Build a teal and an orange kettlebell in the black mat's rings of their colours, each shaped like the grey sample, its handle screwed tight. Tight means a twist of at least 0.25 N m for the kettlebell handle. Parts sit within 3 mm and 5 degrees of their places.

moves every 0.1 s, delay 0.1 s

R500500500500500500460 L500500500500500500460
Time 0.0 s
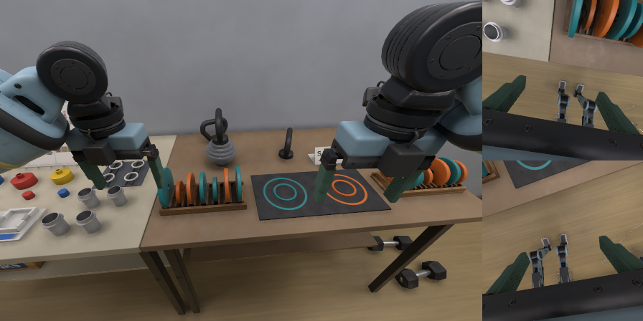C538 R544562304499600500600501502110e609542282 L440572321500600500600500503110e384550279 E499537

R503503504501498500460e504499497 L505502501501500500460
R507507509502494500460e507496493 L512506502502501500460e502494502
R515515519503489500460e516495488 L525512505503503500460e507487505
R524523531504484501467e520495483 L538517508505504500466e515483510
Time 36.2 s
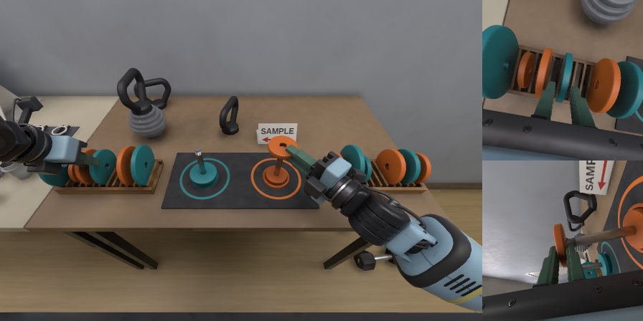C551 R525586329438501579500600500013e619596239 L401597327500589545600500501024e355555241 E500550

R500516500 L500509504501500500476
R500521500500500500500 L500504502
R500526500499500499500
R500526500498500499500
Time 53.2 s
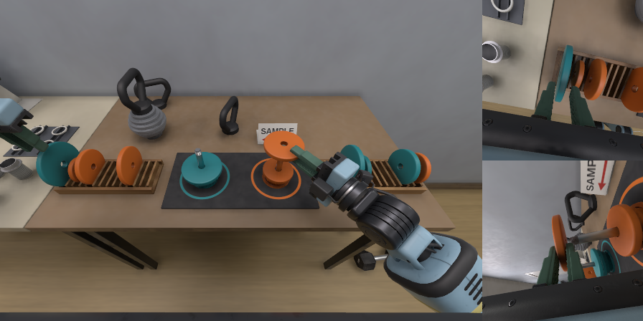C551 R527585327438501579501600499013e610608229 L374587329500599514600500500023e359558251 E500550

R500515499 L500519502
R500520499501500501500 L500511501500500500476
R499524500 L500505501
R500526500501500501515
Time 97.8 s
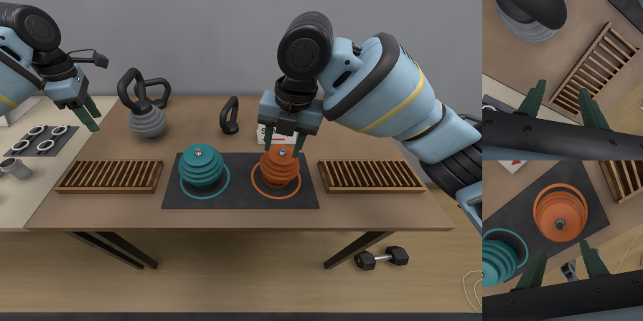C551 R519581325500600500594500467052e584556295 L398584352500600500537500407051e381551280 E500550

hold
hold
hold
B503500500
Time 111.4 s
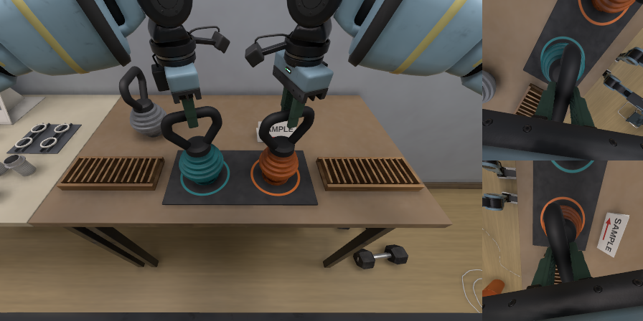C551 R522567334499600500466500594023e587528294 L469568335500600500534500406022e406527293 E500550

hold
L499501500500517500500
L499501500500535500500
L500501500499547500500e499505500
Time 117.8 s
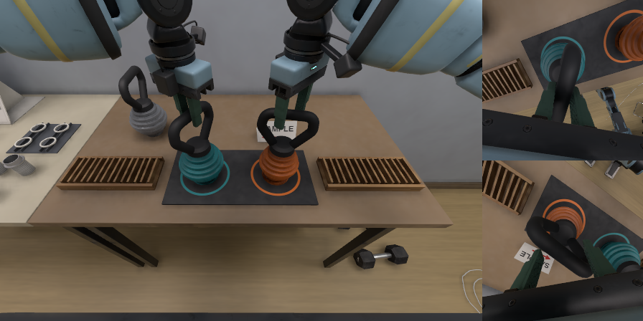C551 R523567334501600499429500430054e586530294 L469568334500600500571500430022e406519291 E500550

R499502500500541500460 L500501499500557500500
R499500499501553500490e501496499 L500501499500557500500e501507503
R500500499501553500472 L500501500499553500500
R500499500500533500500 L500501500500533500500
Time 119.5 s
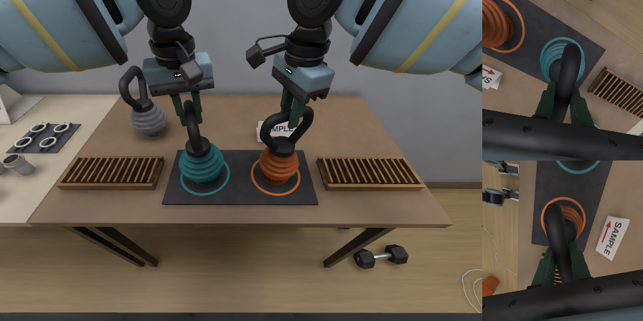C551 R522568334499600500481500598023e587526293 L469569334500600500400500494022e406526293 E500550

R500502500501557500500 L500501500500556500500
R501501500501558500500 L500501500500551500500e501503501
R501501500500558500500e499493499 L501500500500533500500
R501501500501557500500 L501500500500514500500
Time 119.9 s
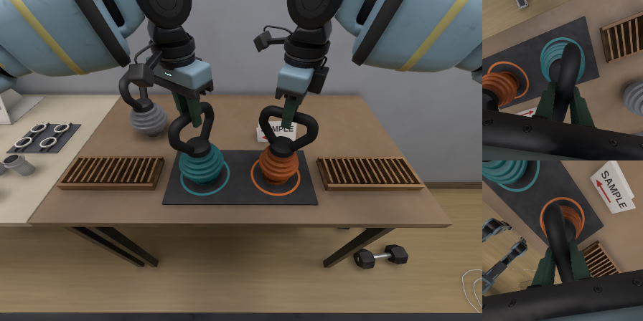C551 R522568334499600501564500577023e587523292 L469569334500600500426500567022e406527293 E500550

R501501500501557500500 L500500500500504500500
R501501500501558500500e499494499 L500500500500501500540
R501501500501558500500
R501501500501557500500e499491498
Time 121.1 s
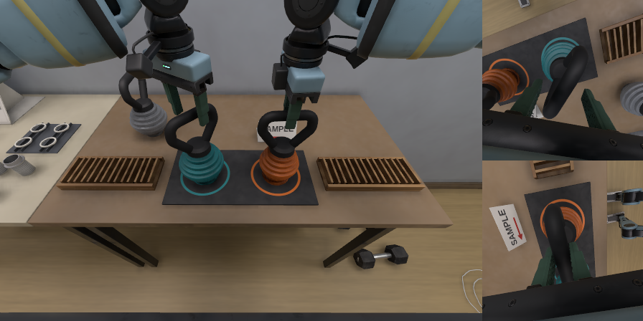C551 R522568334501600500490500400023e585515290 L469563334500600500406500534062e407524293 E500550

L500490500500442501500e502487497
R502500499500501499540 L501496500500442501500e502491498
L501500500500442500500e500493498
R501500500 L500500500500442500500
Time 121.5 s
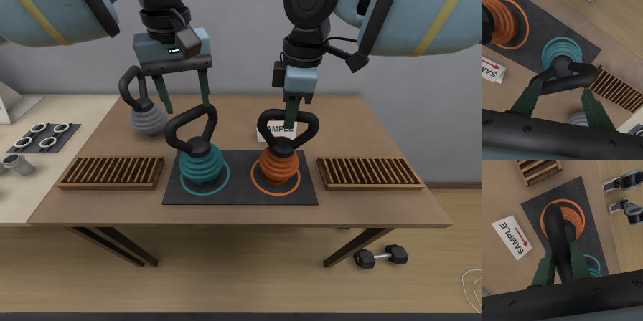C551 R523568334501600499483499401034e585514290 L469559334500600500414500449062e407519291 E500550

L499500500500442500500
R499500500500499500500 L500500500500443500500e500492497
R500499500500498500500 L500500500500443500500
R500497500500494500500 L500500500500442500500
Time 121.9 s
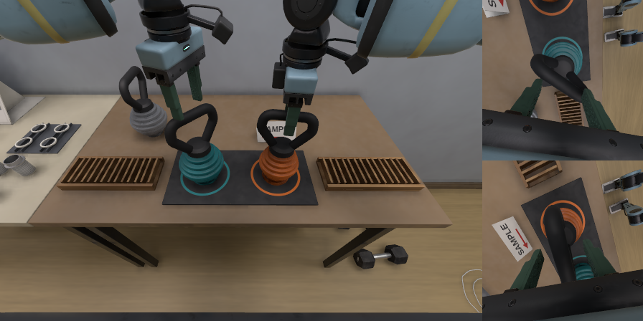C551 R523568334501600499484500401063e585514290 L469559334500600500483500401062e407516290 E500550

R500489501500477500500 L500500500500442500500e500492497
R500481501500458500500 L500500500500442500500
R500479500500447500500 L500500500500442500500e501489496
R500483500499443500500 L500501500500442500500
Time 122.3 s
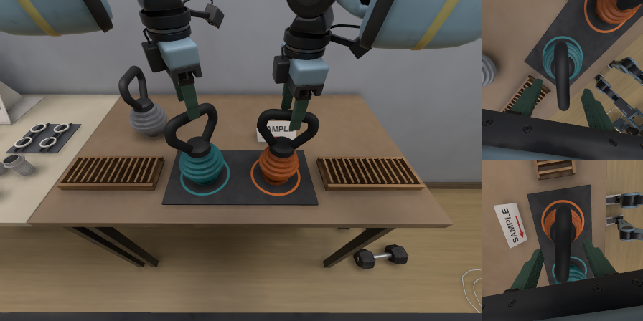C551 R523562334501600501528500404063e585514290 L469559334500600500566500425062e407513289 E500550

R500490500499442500500e500503501 L500500500500442500500
R499497500499442500500e500505502 L500500500500442500500
R499499500499442500500 L500499500500442500500
R500500500499443500500 L500500500500443500500e502490496
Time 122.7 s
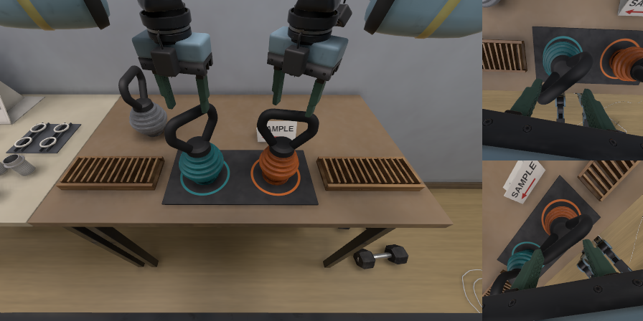C551 R522559334500600501592500461063e585517291 L469559334500600500600500503062e408509288 E500550

R500501500499443500500 L499501500500443500500
R500500500500442500500e501505501 L500500500500442500500e502489495
R500501500500442500500 L500501500500442500500
R500500500500442500500 L500504500501442500500
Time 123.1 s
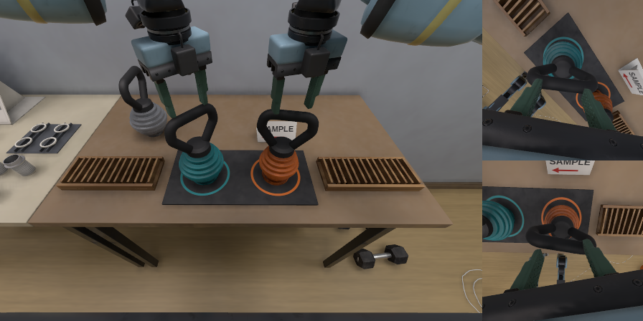C551 R523559334499600501589500545063e586520292 L469560334500600500562500579062e410505286 E500550

R499500500499442500500e499505502 L500514500501444500500e502494497
R499500500499442499500 L500522500500450500500e502496498
R500500500500442500500 L500520500500469500500e501500500
R500500500499442500500 L500513500500492500460
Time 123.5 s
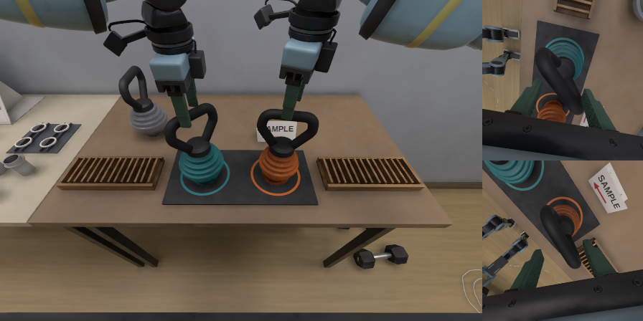C551 R522559334499600500522500598063e586522293 L469566334500600500489500599062e410503286 E500550

R500500500499442500500 L500507500500519500460
R499500500500442500500e499503501 L500502500500541499460
R500500500500443500500 L500500500500552500460
R500500499500443500500 L499500500500556500466e496509503
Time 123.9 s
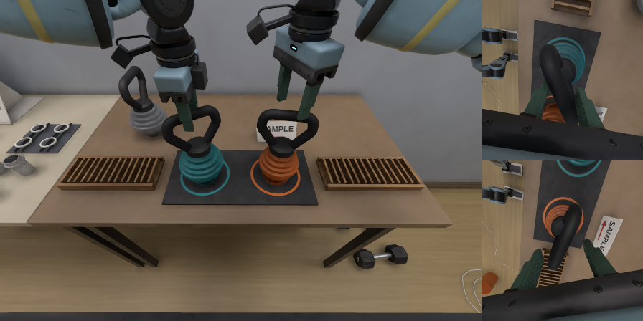C551 R522559334499600500438500579063e585524293 L469569334500600500526500597028e409507287 E500550

R500501499499442500500 L500500500499558500500
R501500500499442500500 L500500499500558500500
R500501500500442500500e499503501 L500500499500558500500e497509503
R500505500500442500500e502500499 L500501499499558500500
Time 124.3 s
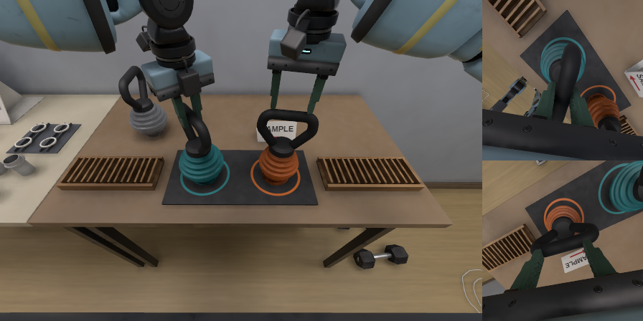C551 R523559334500600498400500503063e584527294 L469569334500600500591500542022e407512289 E500550

R500513500500444500500e503500499 L500501499499557500500
R500522500499450500500e505505499 L500502499499557500500
R500521500499469500500 L500502499499558500500
R500514500500492500460 L500502499499558500500e499509503
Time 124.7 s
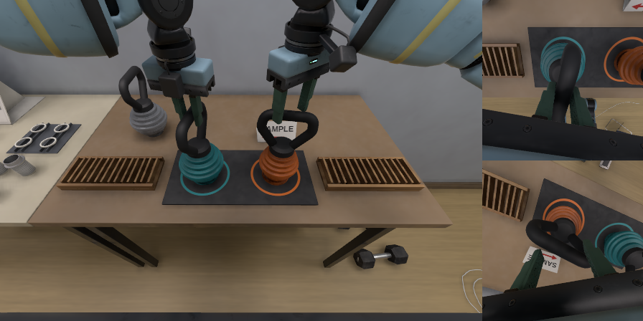C551 R522566334501600499427500432063e585529294 L469569334500600501590500457022e406516290 E500550

R500506500501519500460 L500502499499557500500
R500502499501540500460 L500502499499557500500e498509502
R500500499500552500460 L500502499499557500500
R500500500500557500467e501496499 L500502499500557501500e500506502
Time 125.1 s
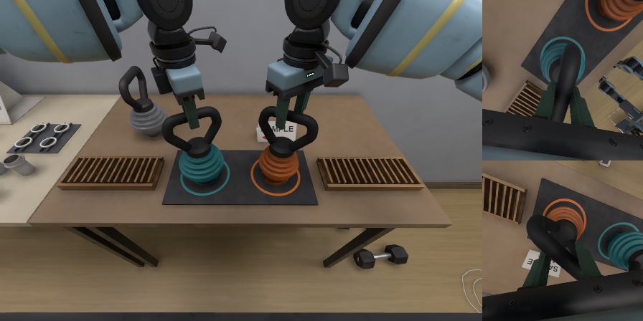C551 R523568334500600499407500463027e586529294 L469569334500600500524500403022e406520291 E500550

R500500500501558500500 L500501499500558501500
R500500500501554500500 L500501500499554501500
R500500500500533500500e501496499 L500501500499533500500e501503501
R501500500500511500500 L500501500500511500500
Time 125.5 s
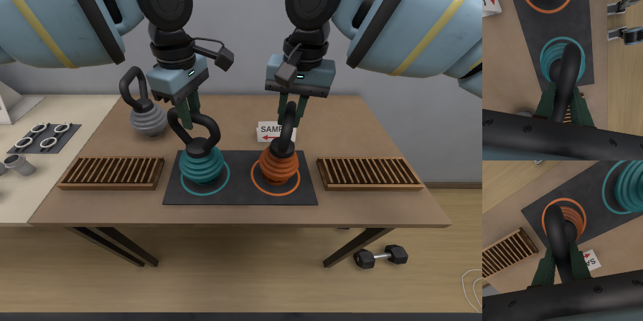C551 R522569334500600499409500542023e586528294 L469569334500600500447500415022e406522292 E500550

hold
L500501500
R501500500500504500500 L500501500500504500500
R501500500501524500500 L500501500500524500500
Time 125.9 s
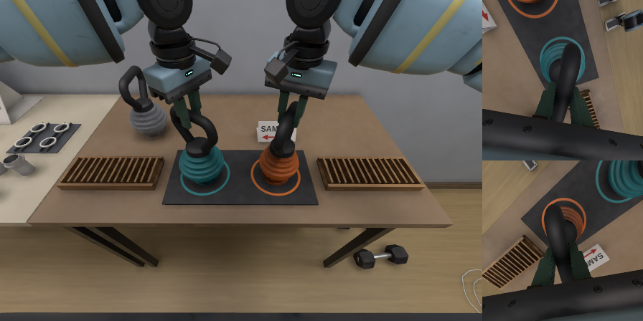C551 R522568334499600499411500546023e587527293 L469569334500600500443500418022e406521292 E500550

R500500500501546500500 L500501500500546500500e499505501
R501501501501556500500 L500501500500556500500
R501501500501558500500e502494498 L500501500500557500500
R501502500501557500500 L500501500500557500500e500504501
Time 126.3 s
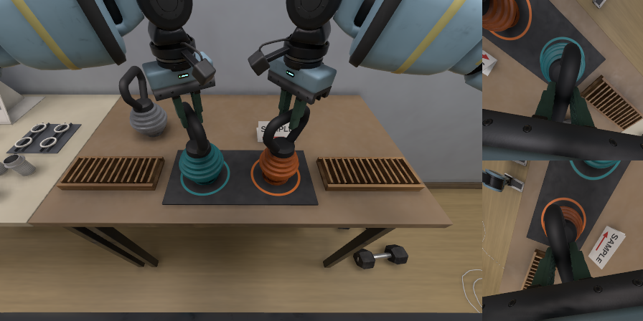C551 R522569334499600499460500592023e587526293 L469569334500600500404500473022e406524292 E500550

R501502500501557500500 L500501500500557500500
R502502500500557499500 L500501500500556500500
R502502500500558499500e500493498 L500501500500551500500e500504501
R502502499501558499500 L501501500500533500500
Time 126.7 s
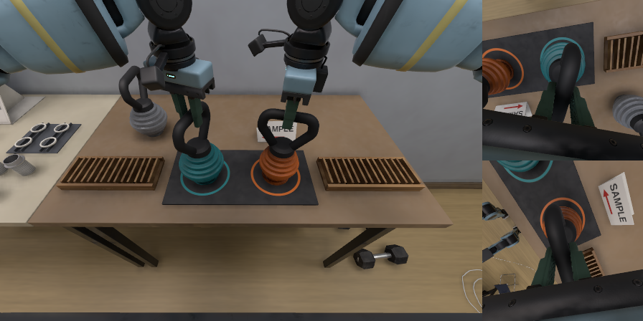C551 R522568334499600500545500589023e587523292 L469569334500600500416500555022e406526293 E500550

R502501499501557499500 L501501500500514500500
R501501499500557500500e500493498 L501501500500504500500
R501501499500557500500 L500501500500501500540
R501501499501557500500
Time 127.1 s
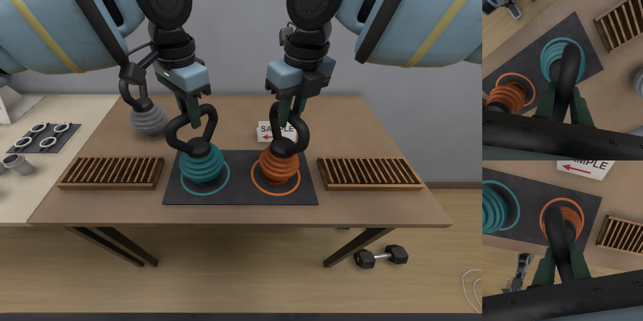C551 R522568334499600501598500522023e587520291 L469569334500600500430500572023e406526293 E500550

R501501499501557499500e499490497 L501500500
R501501499501558499500
R501501498501558500500
R501501499501557500500e498492498 L500499500500499500500
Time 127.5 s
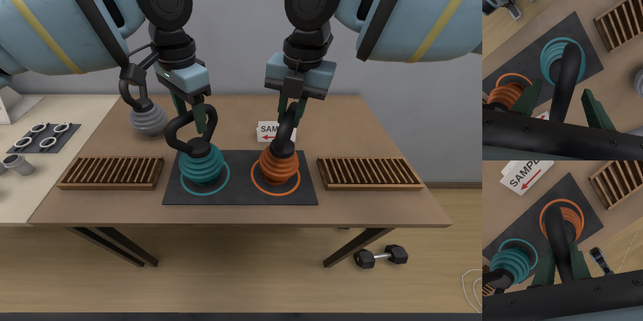C551 R523569334501600501579500438023e586517291 L469569334500600500430500572062e406526293 E500550

R500501499501557500500 L500497500500494500500
R500501499501556499500 L500488500500476500500
R500501499501551500500e497491498 L500480500500458500500
R500501499500533500500 L500479500500447500500
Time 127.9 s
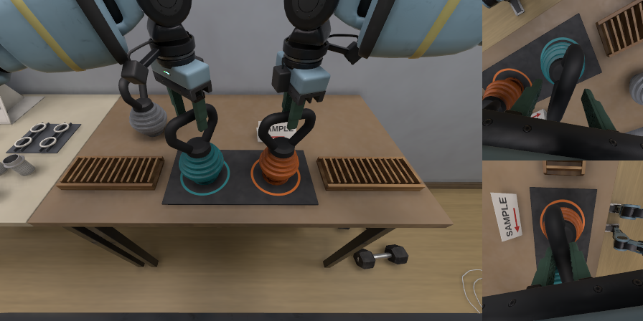C551 R523569334501600500505500400023e585513290 L469566334500600500415500552062e406524292 E500550

R500500499500514500500 L500483500500443500500e503484497
L500490500500442500500e502486497
R500500500500500500540 L500496500500442501500e501490497
L500500499500442500500e500494498
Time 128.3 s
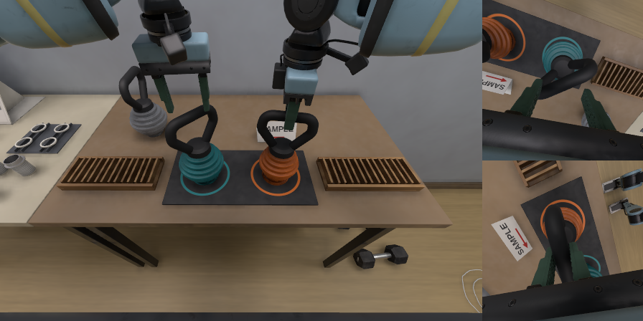C551 R522569334501600500483500401023e585513290 L469560334500600500405500469062e407519291 E500550

L500500500500442500500
R500500500 L500500500500443500500e501493498
L500500500500443500500
R500500500500499500500 L500500500500442500500e501491497
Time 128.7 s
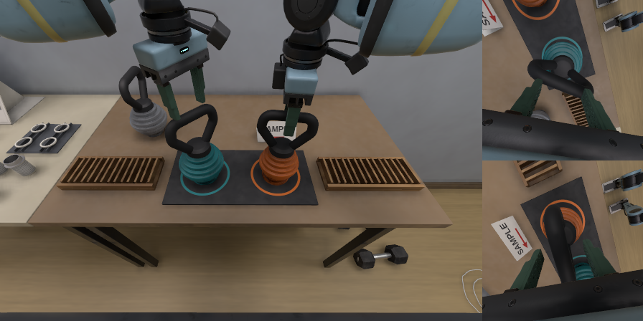C551 R522569334501600500484500401063e585513290 L469560334500600500462500407062e407516290 E500550

R500497500500495500500 L500501500500442500500
R500489500500477500500 L500500500500442500500e502490497
R500481500500457500500 L500500500500442500500
R500479500500447500500 L500499500500442500500
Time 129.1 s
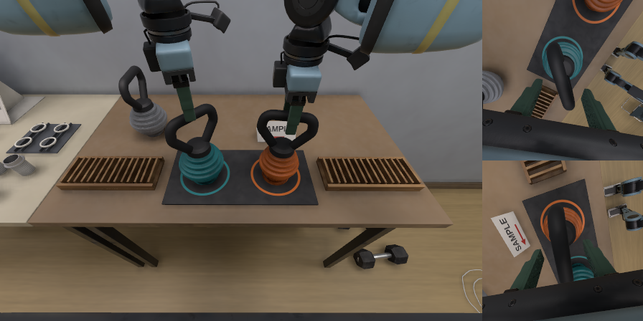C551 R522566334501600500509500400063e585512289 L469560334500600500548500412062e408511289 E500550

R500482501499444500500e499500500 L500500500500442500500e502491497
R500490501499442500500e499501501 L500500500500442500500
R499496500500442500500e499505503 L500500500500443500500
R500500500500442500500e501508503 L499500500500443500500
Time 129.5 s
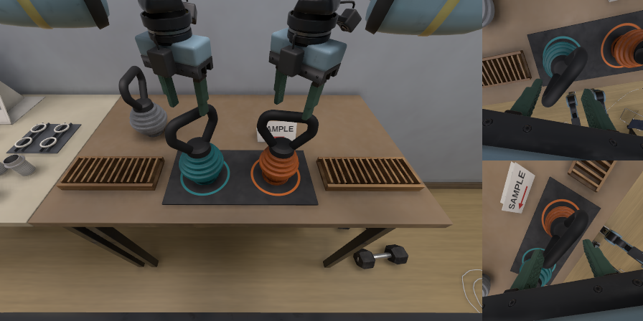C551 R523559334500600501581500441063e585514290 L469560334500600500598500481062e409508287 E500550

R500501500499442500500 L500500500500442500500
R500501500499442499500 L500500500501442500500e504488495
R500500500500442500500 L500500500501442500500
R499500500500442500500e501506502 L500501500500442500500e504489495
